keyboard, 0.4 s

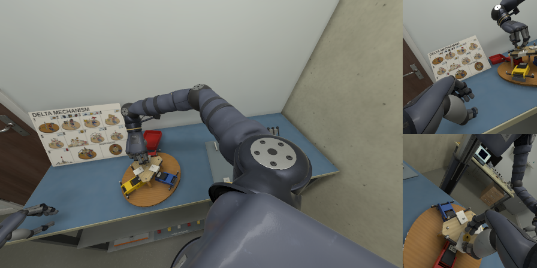R -261 532 361, -1 100 -1, 21 0 -98, 21, tips 15 29 125, 24 65 125, 7 65 125, -10 40 66, -21 39 60. L -545 561 120, 27 88 38, 19 34 -92, 20, tips 15 -30 124, 21 -64 126, 4 -64 125, -12 -65 122, -27 -67 110. Base. Head -55 46. Camera 661, 0 72 70, 100 0 0

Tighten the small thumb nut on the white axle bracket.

R> q12 x1 L> x1
